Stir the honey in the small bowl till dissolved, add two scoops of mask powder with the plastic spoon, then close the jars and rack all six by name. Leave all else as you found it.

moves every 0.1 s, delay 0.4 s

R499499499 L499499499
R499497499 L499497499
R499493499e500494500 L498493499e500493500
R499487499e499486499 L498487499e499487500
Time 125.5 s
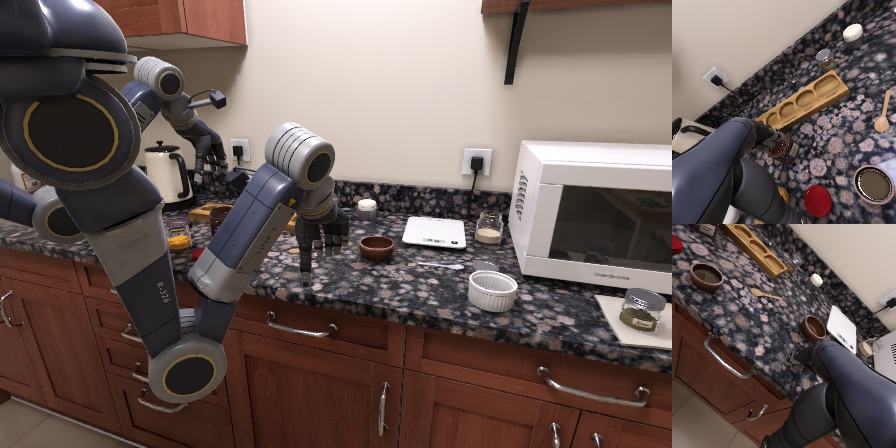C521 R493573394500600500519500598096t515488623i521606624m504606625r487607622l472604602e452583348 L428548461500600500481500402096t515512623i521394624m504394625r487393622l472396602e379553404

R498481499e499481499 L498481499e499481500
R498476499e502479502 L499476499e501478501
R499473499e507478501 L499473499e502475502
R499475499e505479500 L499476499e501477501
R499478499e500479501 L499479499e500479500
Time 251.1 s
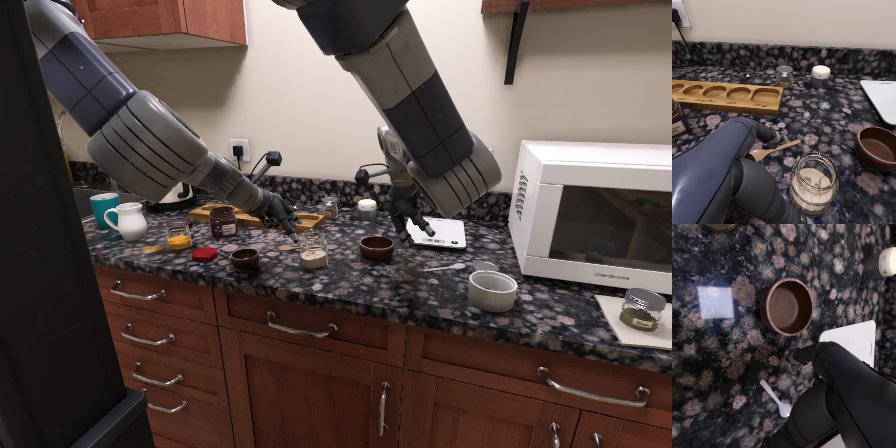C521 R549582445548579462477553582096t515489623i523604625m506604625r490540566l479539559e540528367 L477580454559581506510501400093t516508624i524401627m506399626r490459566l479461560e451516350

R536501497515518509500t500501500i500499500m500497500
R536502496515518509500t500504500i500498500
R536503496515518509500t500500499i500499500
R536504496515518509500t500499500e501502489
R536504497515518509500e502500492
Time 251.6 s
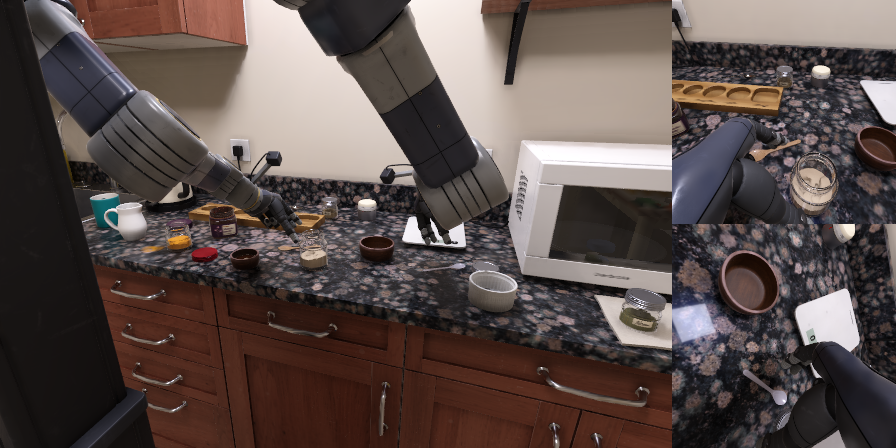C521 R564583445528591470495532595085t515497625i523598626m506597625r490540566l479539559e540530359 L477580454559581506510501400092t516508624i523403627m506399626r490459566l479461560e451516350

R536504498515517508500e502499496
R529503499512514506500
R520501498509510504500
R509500498505505502500
hold
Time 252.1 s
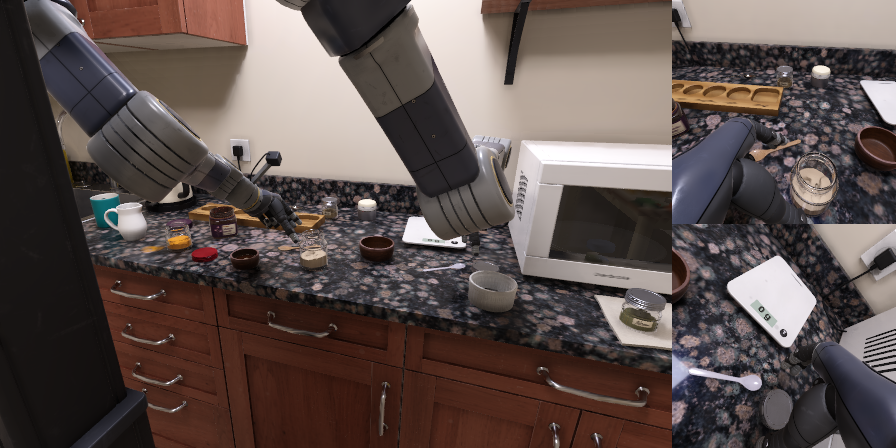C521 R584586445504600492524507597084t515497625i523597626m506596625r490540566l479539559e540531354 L477580454559581506510501400092t516508624i523403627m506399626r490459566l479461560e451516351

hold
hold
hold
hold
hold
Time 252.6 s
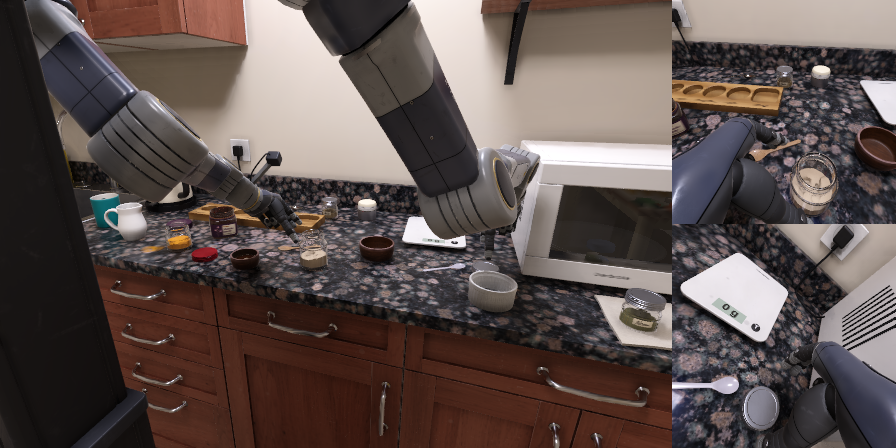C521 R589587444500600500533500594084t515497625i523597626m506596625r490540566l479539559e540531354 L477580454559581506510501400092t516508624i523403627m506399626r490459566l479461560e451516351

R498498500
hold
hold
hold
R501509499
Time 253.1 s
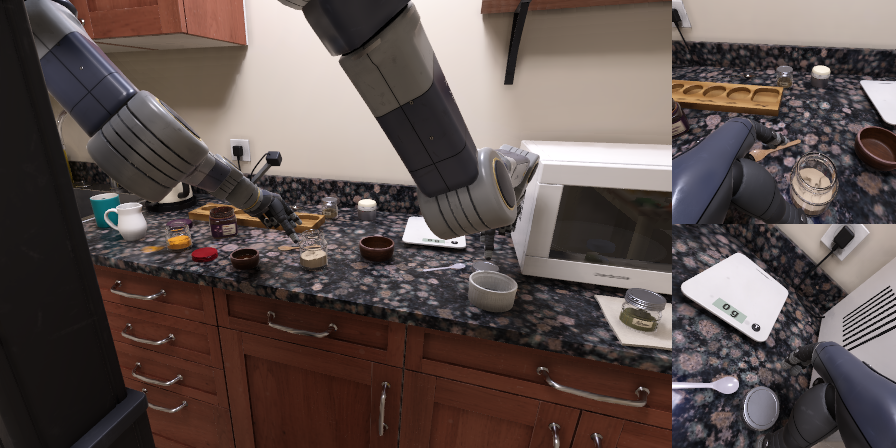C521 R589587444500600500533500594084t515497625i523597626m506596625r490540566l479539559e540531354 L477580454559581506510501400092t516508624i523403627m506399626r490459566l479461560e451516351

R503518498
R502522498
R501521499
R500520500
R500516500
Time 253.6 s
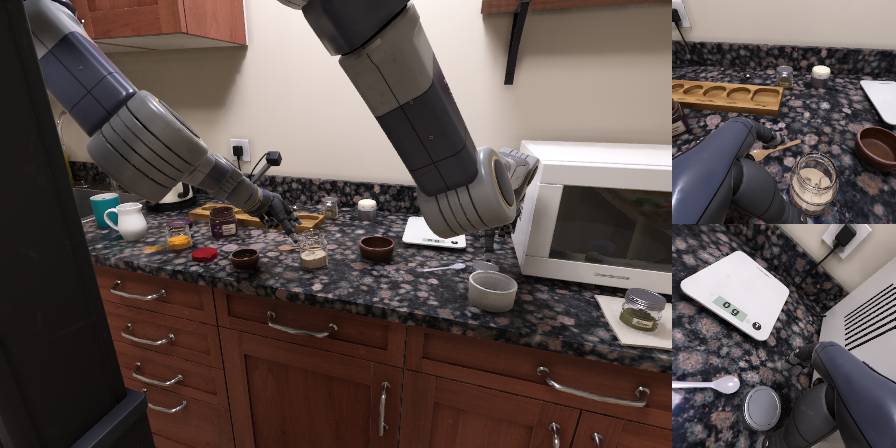C521 R590591444500600500533500594084t515497625i523597626m506596625r490540566l479539559e540531355 L477580454559581506510501400092t516508624i523403627m506399626r490459566l479461560e451516351

R499509500
hold
Rm500501500
hold
hold
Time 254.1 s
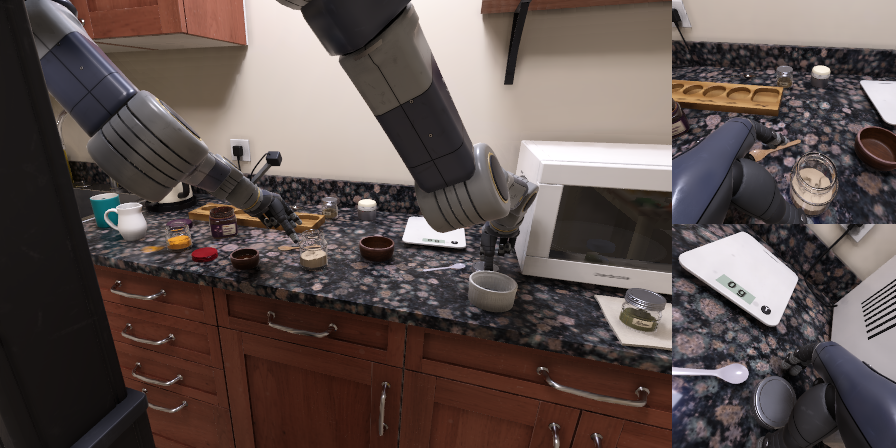C521 R591601445500600500533500594084t515497625i523597626m506596625r490540566l479539559e540530358 L477580454559581506510501400092t516508624i523403627m506399626r490459566l479461560e451516351

R498499499 Le489511497
Le475522494
Le469526495
Le467525497
Le466524500
